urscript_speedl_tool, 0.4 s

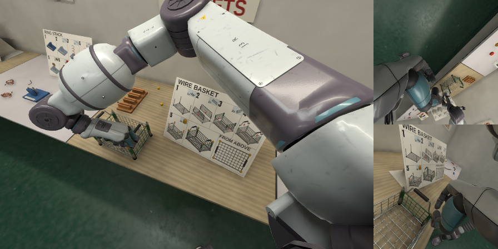R -236 511 313, 11 99 5, 99 -10 -13, 0, tips 24 45 133, 28 70 135, 9 54 93. L -723 345 37, 69 -3 72, -6 -100 2, 5, tips 24 -40 133, 27 -76 136, 9 -54 93. Base. Head -27 51. Camera 1481, 0 77 63, 100 0 0

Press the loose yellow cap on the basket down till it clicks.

speedl(in_tool([0.000, -0.002, 0.022, 0.00, 0.00, 0.00]), a=5) # right
rq_move(254) # right
set_thumb([0.000, 0.012, 0.000]) # right
set_index([-0.001, -0.008, 0.000]) # right
set_middle([0.000, 0.000, 0.000]) # right
speedl(in_tool([0.000, 0.000, 0.000, 0.00, 0.00, 0.00]), a=5) # left
rq_move(245) # left
set_thumb([0.000, 0.000, 0.000]) # left
set_index([0.000, 0.000, 0.000]) # left
set_middle([0.000, 0.000, 0.000]) # left
set_base([0.000, 0.000, 0.000])
set_head([0.00, 0.00])
